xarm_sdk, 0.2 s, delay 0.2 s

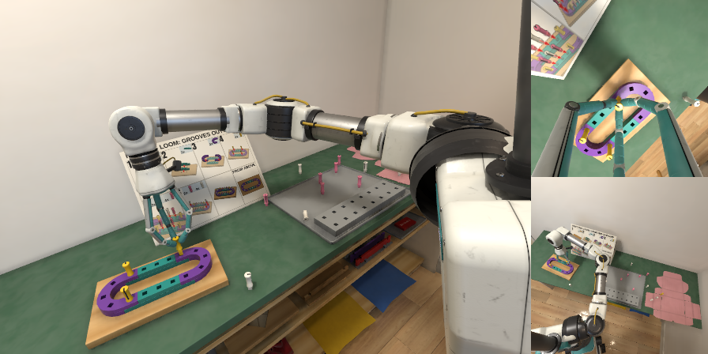R 630 2 887, -7 2 -100, -93 36 7, 7, tips 0 -11 199, 9 4 199, -8 4 199. Base. Camera 159 288 1271, 48 -76 -44, -87 -49 -11
arm.set_servo_cartesian([629.6, 2.4, 886.7, 175.9, -0.3, -111.3])
arm.set_gripper_position(35)
arm.move_thumb(0.0, -11.3, 199.0)
arm.move_index(8.7, 3.9, 199.0)
arm.move_middle(-8.3, 3.8, 198.8)
base.move(0.0, 0.0, 0.0)

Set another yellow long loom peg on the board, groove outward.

arm.set_servo_cartesian([629.0, 2.4, 881.4, 175.8, -0.3, -111.3])
arm.set_gripper_position(0)
arm.move_thumb(0.0, -2.1, 196.0)
arm.move_index(-0.8, -4.1, 194.7)
arm.move_middle(1.4, -2.6, 194.9)
base.move(0.1, -0.2, 0.0)
